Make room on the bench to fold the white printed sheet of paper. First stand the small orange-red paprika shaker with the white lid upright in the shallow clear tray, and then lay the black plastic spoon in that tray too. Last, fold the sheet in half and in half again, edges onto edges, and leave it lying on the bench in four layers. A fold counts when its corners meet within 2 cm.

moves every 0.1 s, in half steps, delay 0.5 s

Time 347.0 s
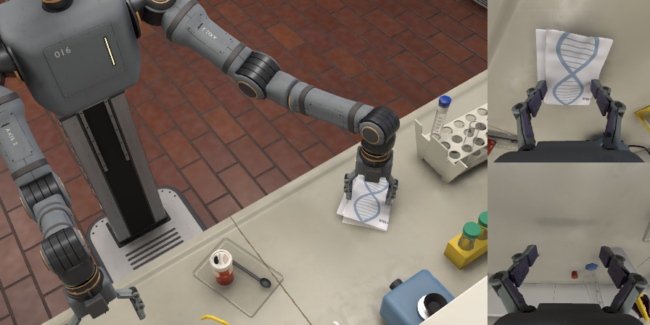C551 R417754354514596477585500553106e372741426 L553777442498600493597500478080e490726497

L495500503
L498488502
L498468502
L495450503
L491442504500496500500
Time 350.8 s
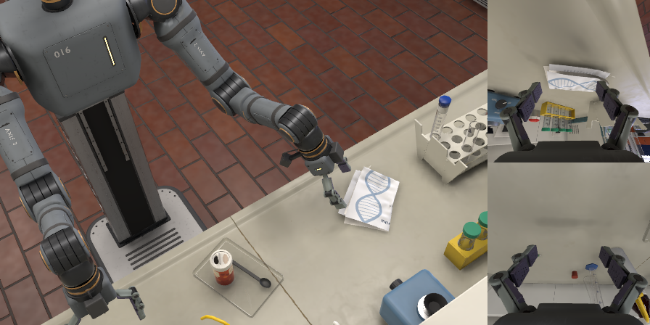C551 R417754354514596477585500553106e372741426 L538769443546588489522500598096e472753511

L506500520504504509460
L511500531505506515460
L516500538506506520500
L519500545507508522460
L518500549509508525460
L518500549508508526460
L518498549506508526460
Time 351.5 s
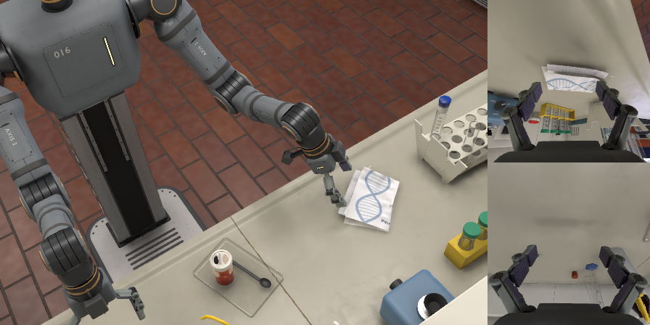C551 R417754354514596477585500553106e372741426 L538769444543590490523500597092e473752512

L518498547506508526465
L516500547507508524500
L515500544507508522500
L513500542508508520500
L511506531506506518500
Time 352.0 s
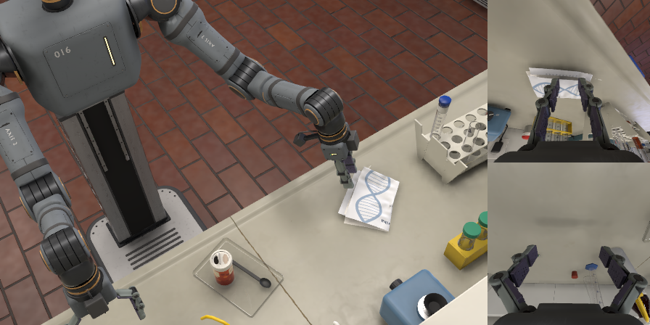C551 R417754354514596477585500553106e372741426 L542770454527596493529499596028e483747518

L508516518505502515500
L505530507505500513500
L502542500504500511500
L500544498503500507500
L500538500
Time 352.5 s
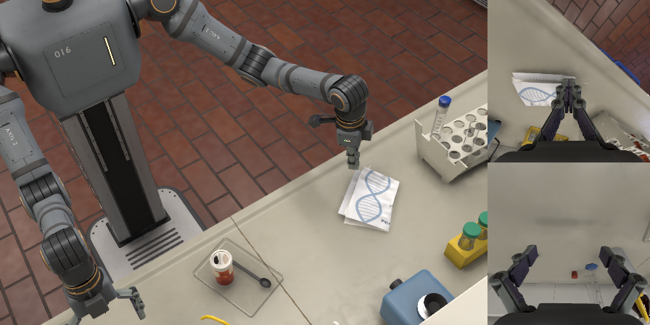C551 R417754354514596477585500553106e372741426 L547770463508600497535500594000e491740523

L498528502
L496518501500500500500
L496508499
L495502495
L492502488500502500500
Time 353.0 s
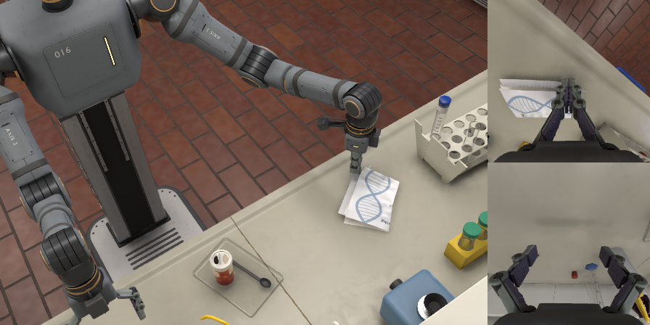C551 R417754354514596477585500553106e372741426 L548778464500600500535500594000e491739520

L488502481500504500500
L483502476500514500500
L478502472500524500500
L472502471500536500500
L469502473500546500500
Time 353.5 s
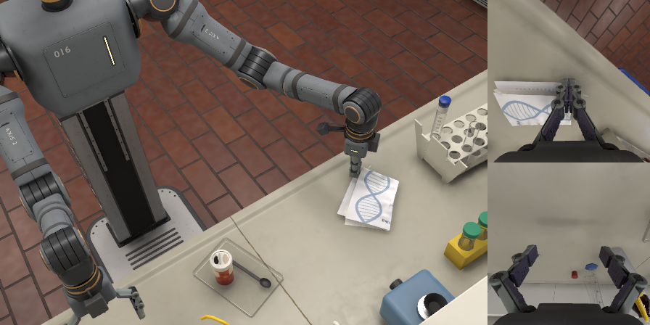C551 R417754354514596477585500553106e372741426 L548781464500600500535500594000e490740519

L465502472500552500500
L467502474500552500500
L472502477500544500500
L479500485502530500500
L486494491502518500500
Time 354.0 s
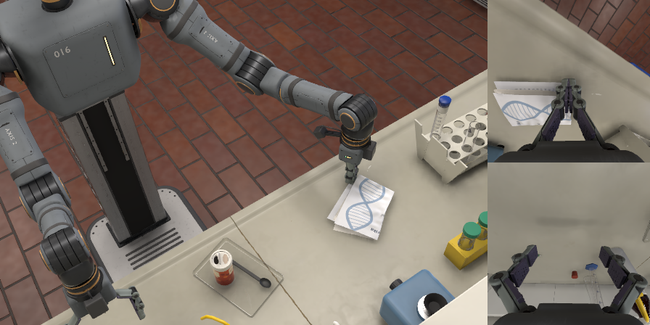C551 R417754354514596477585500553106e372741426 L544781458500600499549500587000e488741516

L490484498500508500500
L491464502
L488448506495500495500
L477440503485500486500
L462444496476500478540
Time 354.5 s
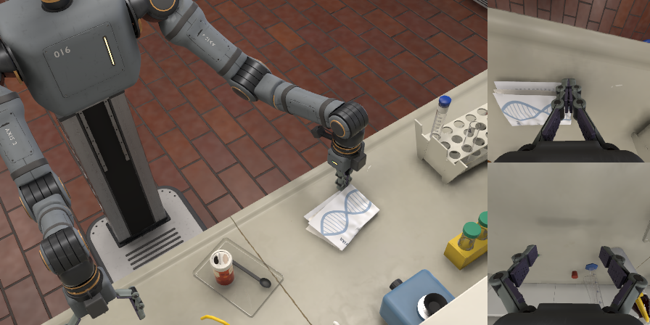C551 R417754354514596477585500553106e372741426 L539781453500600500573500568000e485743512

L451458479469500473540
L445474461466500470540
L445488443464500469540
L447496435465500472540
L457498445470500477540
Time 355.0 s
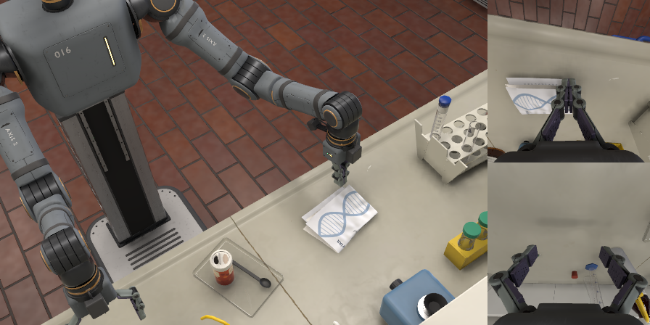C551 R417754354514596477585500553106e372741426 L536772453507600493574500567000e485744517

L470500460479500483540
L482498480488500489540
L492498490493502494534
hold
L498498500
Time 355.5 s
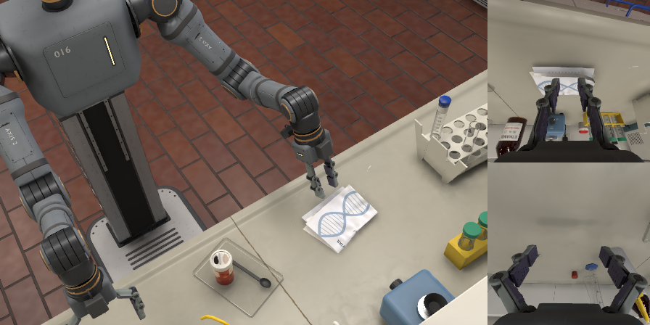C551 R417754354514596477585500553106e372741426 L526769444526592472574499567041e478752524

L498498502500500500500
hold
hold
hold
L505494507494498507460
